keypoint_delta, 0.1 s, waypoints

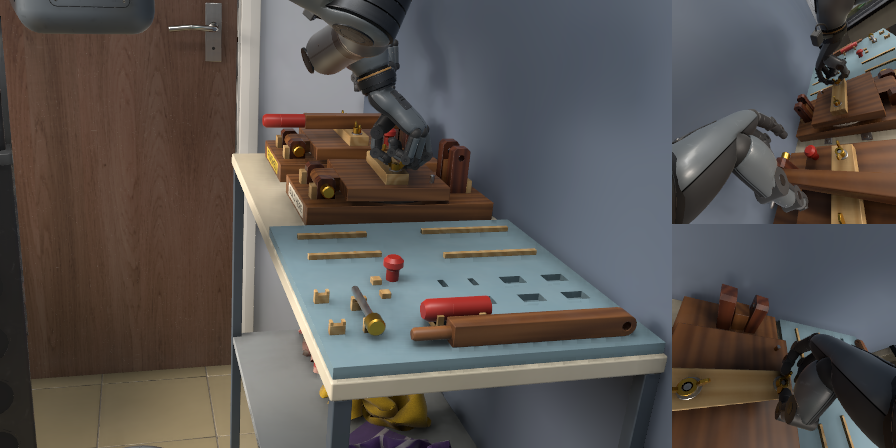R 121 354 1265, -15 99 6, 91 16 -37, 7, tips 14 30 107, 25 63 109, 6 44 75, -13 40 66. L 98 268 1583, 15 98 -14, -72 21 66, 56, tips 17 3 124, 28 -95 125, 6 -44 75, -13 -41 66. Base. Camera 1246, 2 34 94, 100 -6 0

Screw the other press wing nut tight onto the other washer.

R497499497515502511496499507t509503499i500497499m500500500r500500500 L500500501497500502504498496t501499500i500499500m500500500r500500500 B500500500
